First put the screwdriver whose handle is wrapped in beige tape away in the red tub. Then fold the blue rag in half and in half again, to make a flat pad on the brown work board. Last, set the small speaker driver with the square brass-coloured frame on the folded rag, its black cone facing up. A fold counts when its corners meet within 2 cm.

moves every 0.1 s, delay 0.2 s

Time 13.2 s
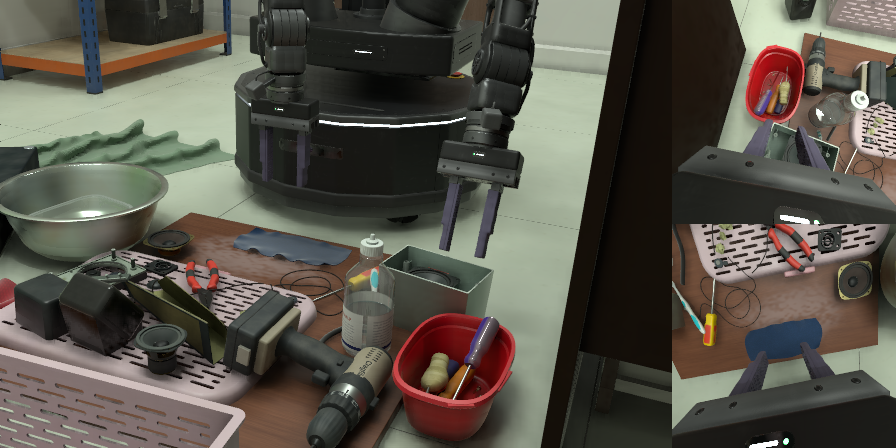C523 R483618566500600500407500536056e472478608 L551611494484592464410501543040e573481569

R500499500 L509475542512502495500
L508477539511502495500
L505485524507502497500
hold
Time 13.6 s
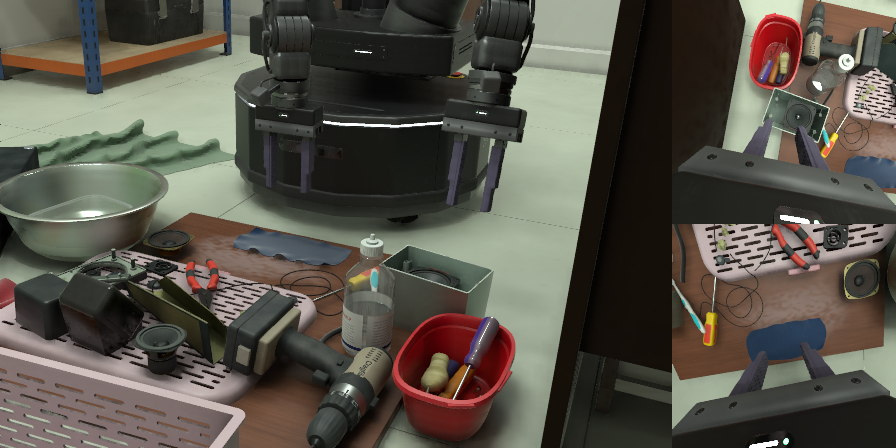C523 R483619565500600500406500535056e473478608 L555602509489597477411500545040e571470575

hold
hold
hold
hold
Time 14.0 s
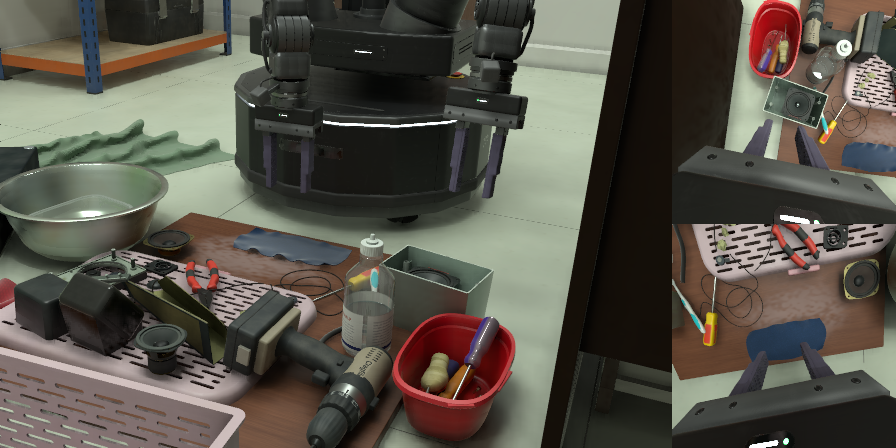C523 R483619565500600500406500535056e473478608 L556599513490598482411500546040e570466578

hold
L500499501
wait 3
R500517504500501500500
R500536508500502500500
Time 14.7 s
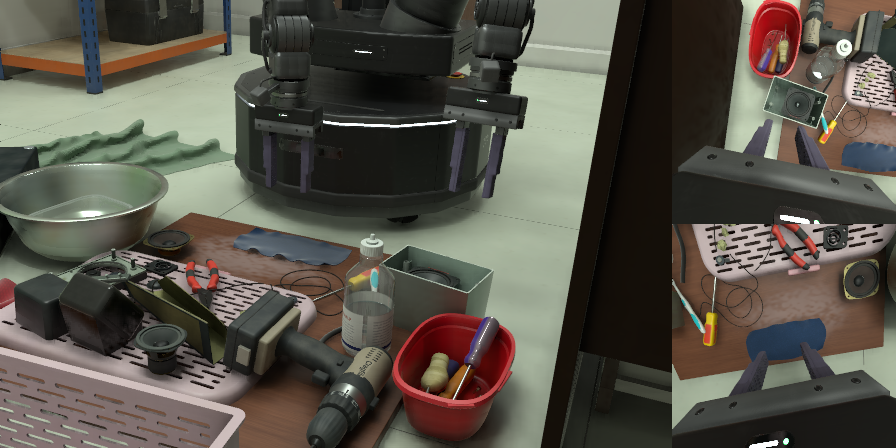C523 R483619565500600500406500535056e473478608 L556599514490598482411500546040e570466578

R501543509500502500500
R501541507
R501536505500501499500
R500531504
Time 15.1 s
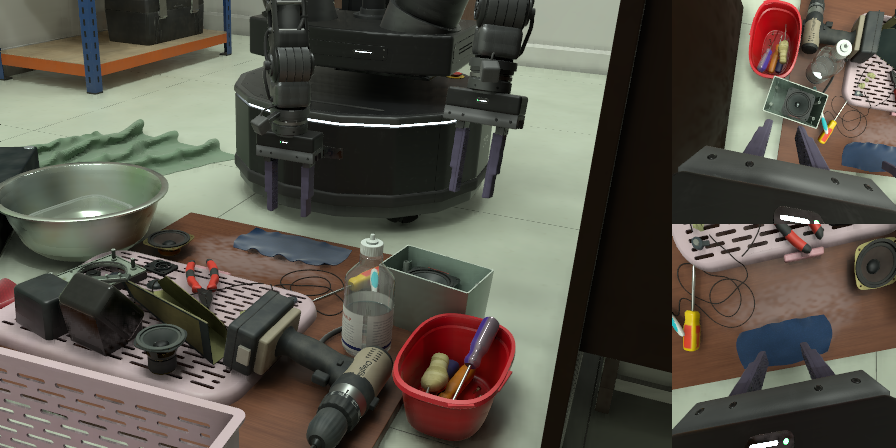C523 R484634568500600500407500537056e475487604 L556599514490598482411500546040e570466578

R500524502499501500500
R500519501
R500515500
R500512500
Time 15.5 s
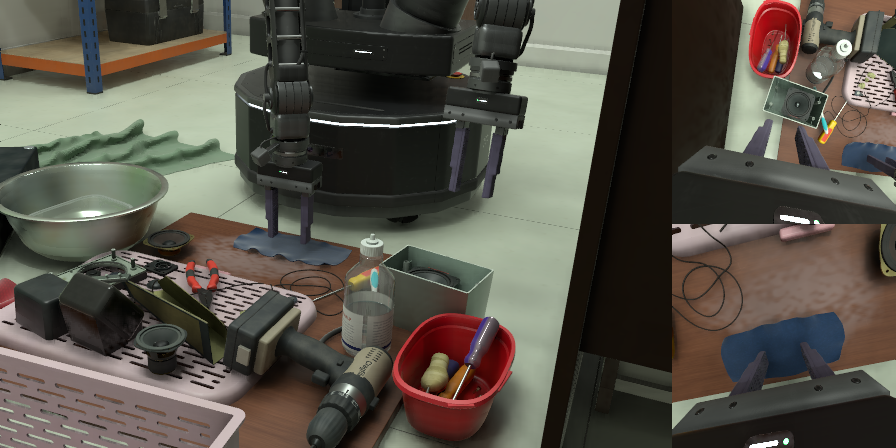C523 R484647570500600500408500539056e476500601 L556599514490598482411500546040e570466578

R500507500
hold
hold
R500503501500500500490
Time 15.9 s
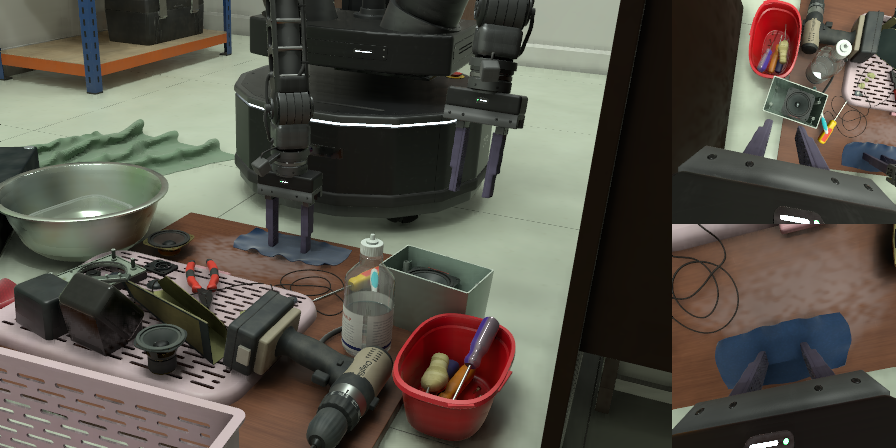C523 R484651570500600500408500539056e476504600 L556599514490598482411500546040e570466578

R500503501500500500490
R500503500500500500490
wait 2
R500503502500500500490
R499503502500500500490
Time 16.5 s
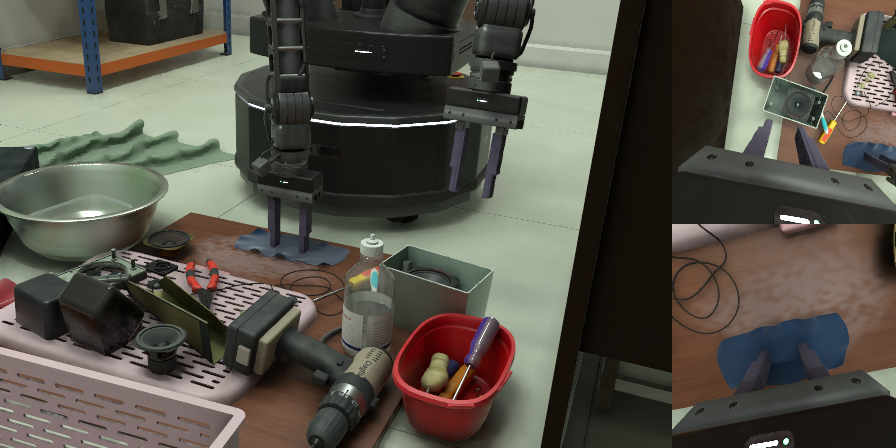C523 R484651569500600500408500539047e477504600 L556599514490598482411500546040e570466578

R499503502500499500490
R500503502500499500490
R500503501500500499490
R500503501500500499490
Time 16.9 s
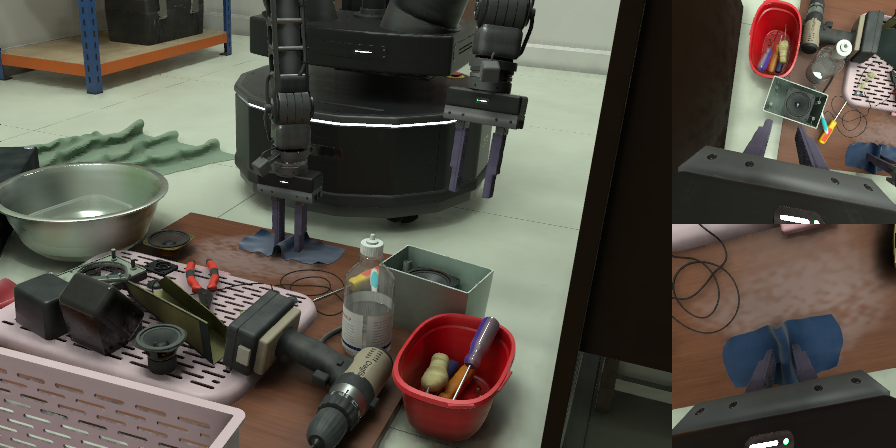C523 R484651569500600500407500538028e477504600 L556599514490598482411500546040e570466578

R500503501500500500490
R500503501500500500491
R500503502500500500495
R500503502500500500495
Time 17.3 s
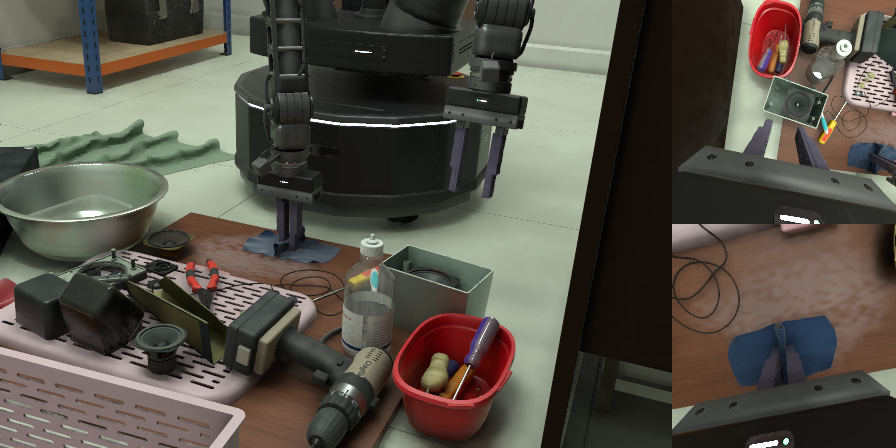C523 R484651569500600500408500538009e476504600 L556599514490598482411500546040e570466578

hold
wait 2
R500490501
R500477501
R497468500
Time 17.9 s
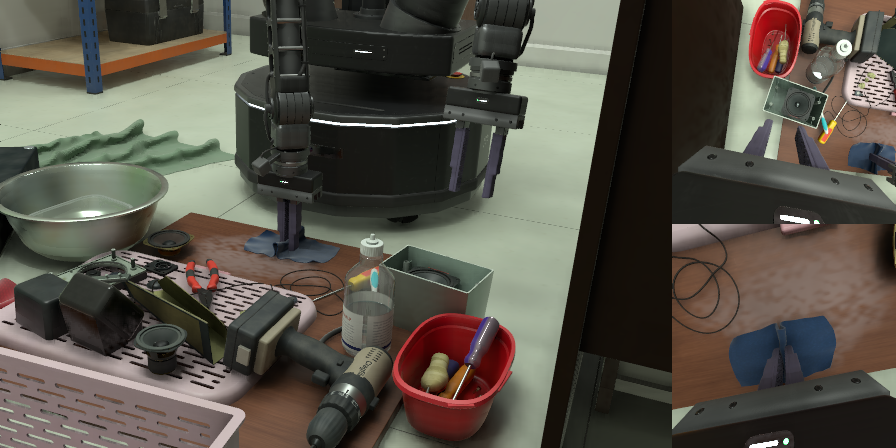C523 R484651569500600500408500538007e477504600 L556599514490598482411500546040e570466578

R493466502501500499500
R483472504
R474479505
R468485505
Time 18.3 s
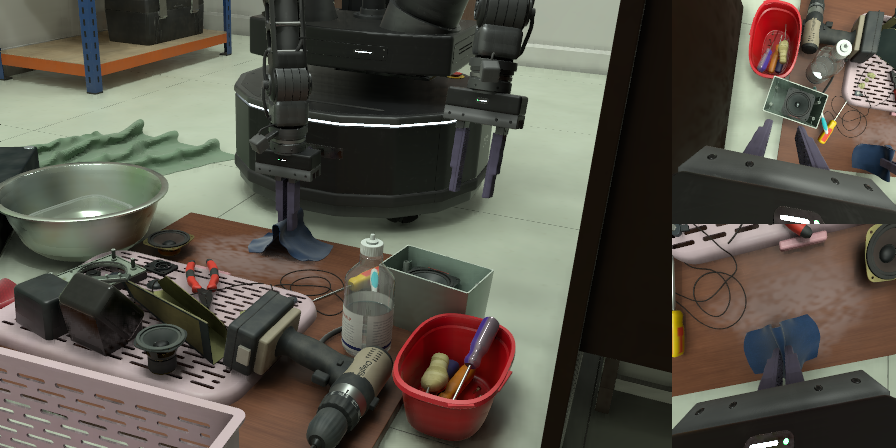C523 R482639570500600500408500538007e474493602 L556599514490598482411500546040e570466578

R466488505500501500500
R466489506
R466489506
R466489506
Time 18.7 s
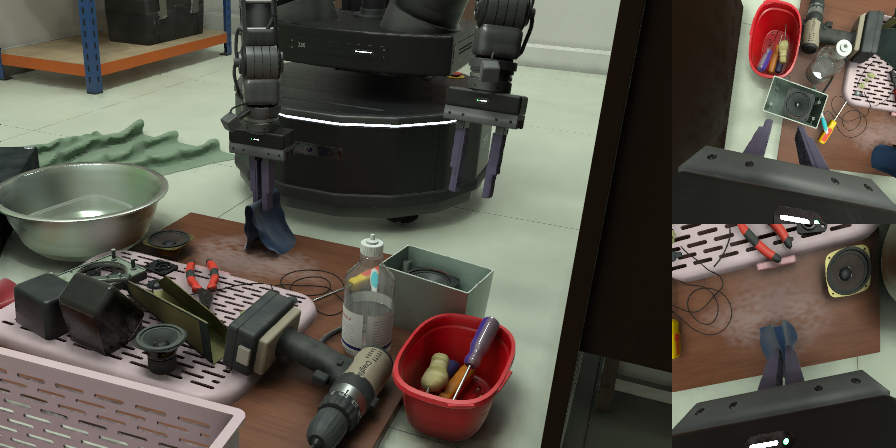C523 R469631572501600500408501539007e464485605 L556599514490598482411500546040e570466578

R469490505501501501500
R482497500503501506500
R498505495504500511500
R513510492505500514500 L500499500
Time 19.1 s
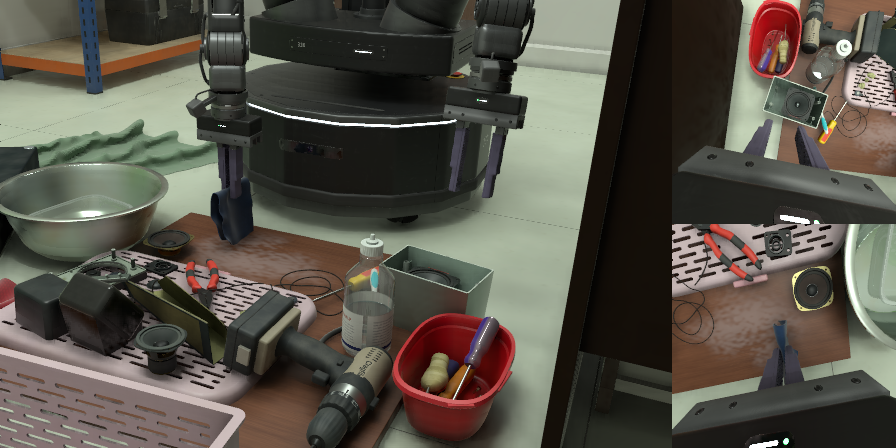C523 R455627575501600501408500540007e454481609 L556599514490598482411500546040e570466578

R522514490505500515500
R526516489505500515500
R526517489506500515500
R525517490506499515500
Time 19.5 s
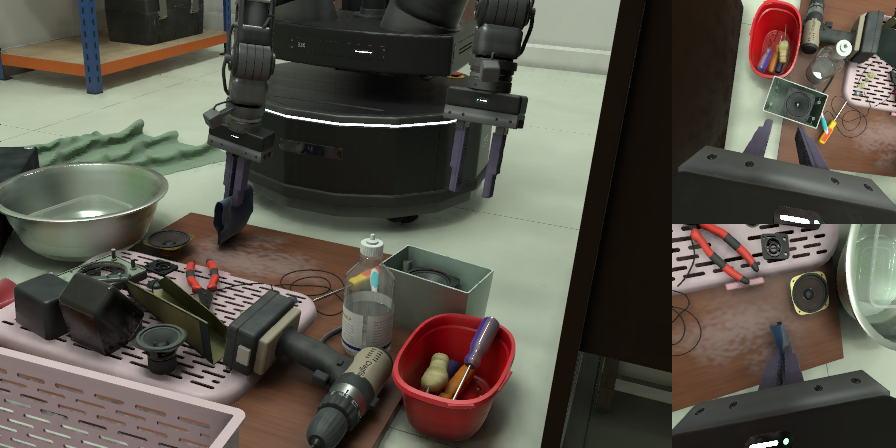C523 R458631572482598509410480539007e474488604 L556599514490598482411500546040e570466578

R525518491506499515500
R522517492505500512500
R518516493503500509500
R514515494502500507500
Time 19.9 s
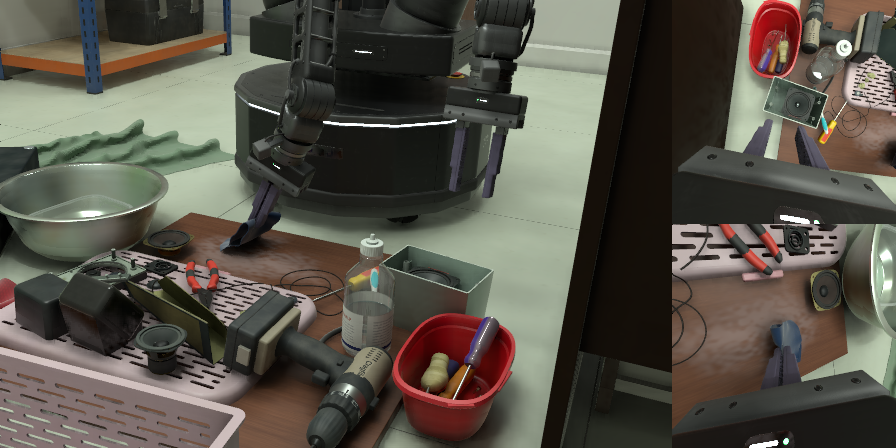C523 R469638567460590518417457535003e494508603 L556599514490598482411500546040e570466578

R512514495502500505500
R509512496501500504500
R508510496501499503500
R505506498
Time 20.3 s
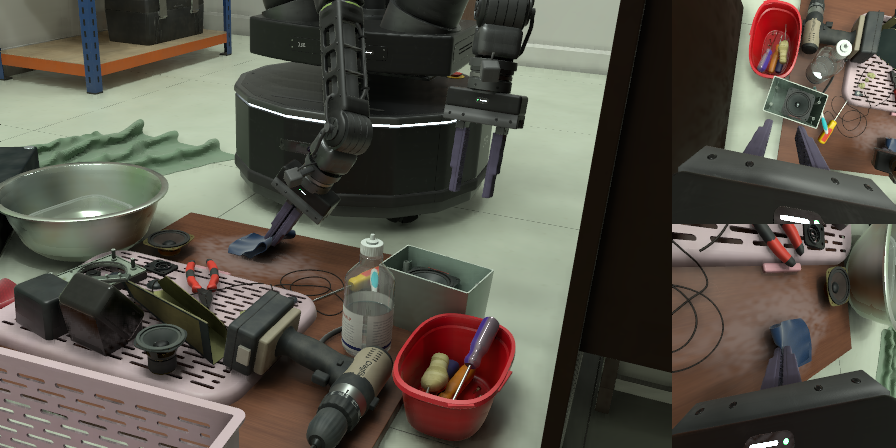C523 R477646564450583523424445533003e499530606 L556599514490598482411500546040e570466578

hold
R500499500499500500500
R500499500
hold
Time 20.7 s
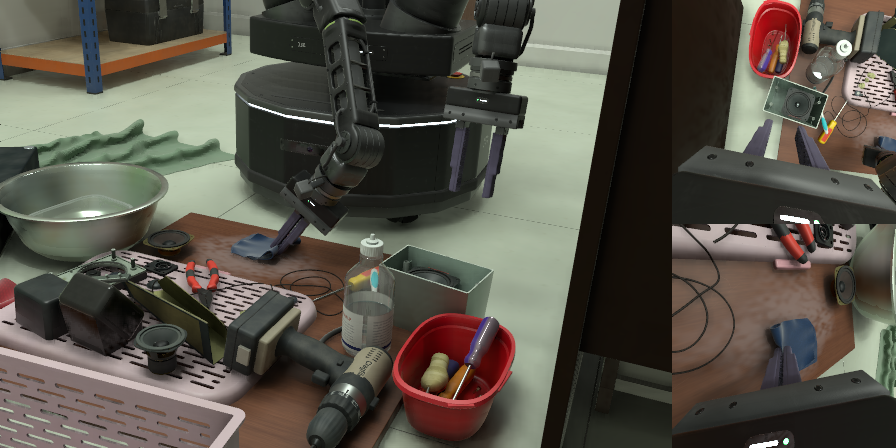C523 R478648563448582523425443532003e498535607 L556599514490598482411500546040e570466578

R499499500500500500511
R498498501
R497497502
R498497501
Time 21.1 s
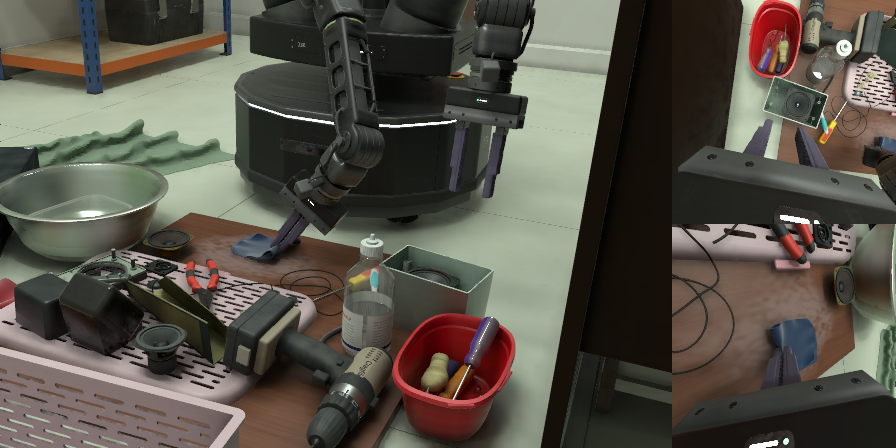C523 R478648563448582523425443532003e498534607 L556599514490598482411500546040e570466578

R499498500
hold
hold
hold
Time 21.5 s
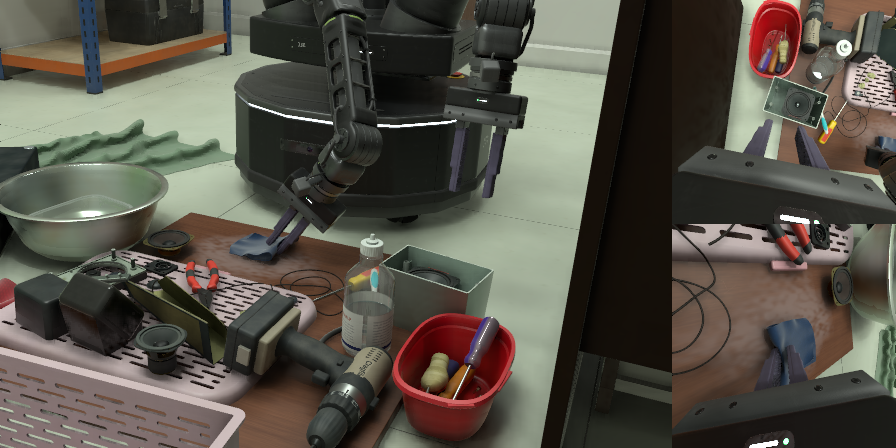C523 R477647564448582523425443532014e499532607 L556599514490598482411500546040e570466578

hold
R507499497
R515498494
R518497493
R516496493500499499500
R510491494501492497500
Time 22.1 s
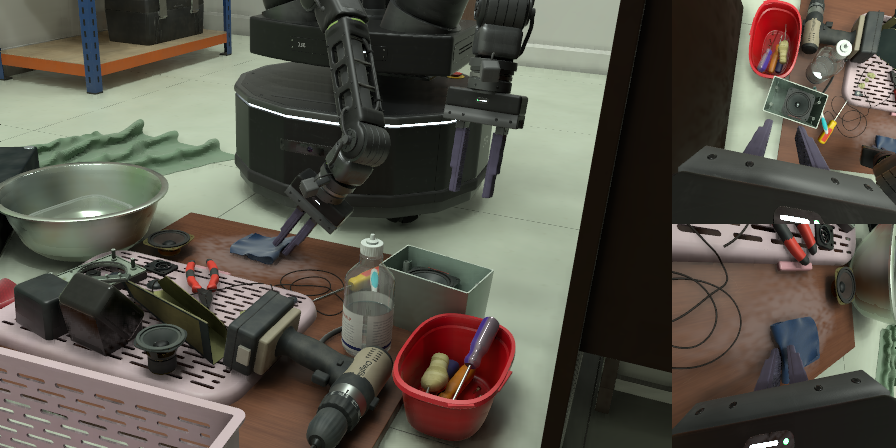C523 R482647562448582523425443532014e499535608 L556599514490598482411500546040e570466578

R505485496502485494500
R503483498503482492500
R500487499504478491500
R497491500504474489500
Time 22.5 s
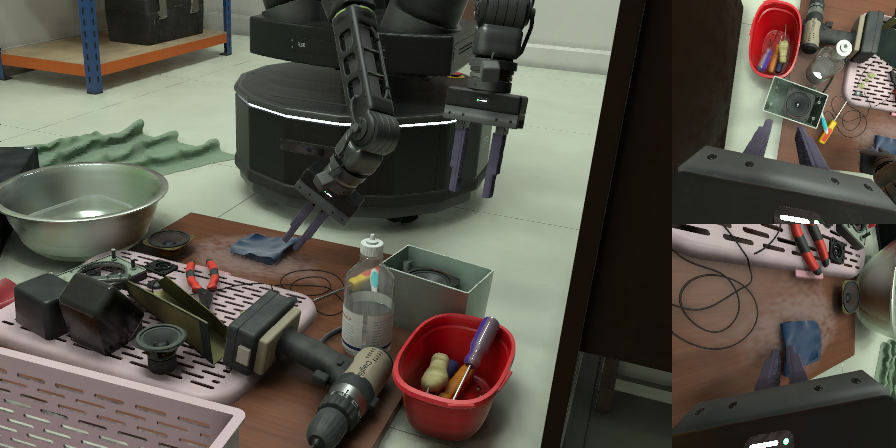C523 R486643560450585517417447519014e501530607 L556599514490598482411500546040e570466578

R497495501504473488500
R495497501505472488500
R494499502505472489500
R494499502504472489500
